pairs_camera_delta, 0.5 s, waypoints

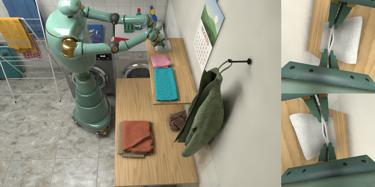R 188 -406 1760, 56 20 80, 77 -48 -42, 4. L 178 -477 1813, 62 61 50, -78 41 47, 6. Base. Camera 2450, 3 -60 -80

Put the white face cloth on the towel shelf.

R: position x=+10 y=-3 z=-3 rotation rx=+0.5 ry=+0.4 rz=-3.8 grip=+32 | L: position x=+6 y=-3 z=-3 rotation rx=+0.1 ry=+0.5 rz=-4.1 grip=+33 | base forward=+0 left=+0 turn_left=+0.0
